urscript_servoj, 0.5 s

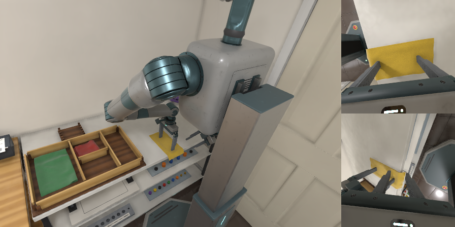R joints 32 48 -123 132 -32 -73 25, 244 -162 50, 51 31 -80, -85 0 -53, 51. L joints 48 7 -102 96 46 -81 7, 365 -68 3, 0 0 -100, 100 -1 0, 127. Torso joints 929. Base. Camera -319 550 855, 62 -56 -56, -60 -79 12
servoj([0.5618, 0.8453, -2.1500, 2.3120, -0.5546, -1.2732, 0.4383]) # right
rq_move(153) # right
servoj([0.8337, 0.1267, -1.7834, 1.6831, 0.7946, -1.4069, 0.1281]) # left
rq_move(2) # left
set_torso([0.929])
set_base([0.000, 0.000, 0.0000])

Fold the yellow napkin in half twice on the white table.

servoj([0.4156, 0.7684, -2.1503, 2.1297, -0.9044, -1.3162, 0.5106]) # right
rq_move(143) # right
servoj([0.8313, 0.1256, -1.7863, 1.6770, 0.7935, -1.4041, 0.1250]) # left
